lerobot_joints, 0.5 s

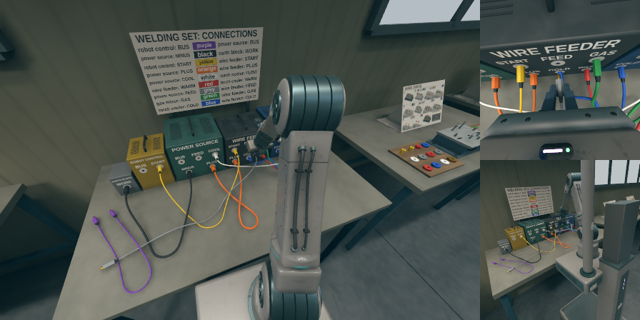R joints 18 23 2 112 32 18 -48, 610 -125 133, 51 3 -86, 5 -100 0, 15. Torso joints 512. Base. Camera 3 126 680, 71 -21 -67, -29 -96 0
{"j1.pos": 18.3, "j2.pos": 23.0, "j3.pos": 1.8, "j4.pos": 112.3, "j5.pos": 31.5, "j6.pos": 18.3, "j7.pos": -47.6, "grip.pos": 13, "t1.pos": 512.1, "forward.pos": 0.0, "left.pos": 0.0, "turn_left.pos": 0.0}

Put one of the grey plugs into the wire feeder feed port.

{"j1.pos": 15.5, "j2.pos": 25.6, "j3.pos": -0.2, "j4.pos": 108.0, "j5.pos": 30.0, "j6.pos": 19.1, "j7.pos": -44.4, "grip.pos": 0, "t1.pos": 512.1, "forward.pos": -0.1, "left.pos": 0.0, "turn_left.pos": 0.0}
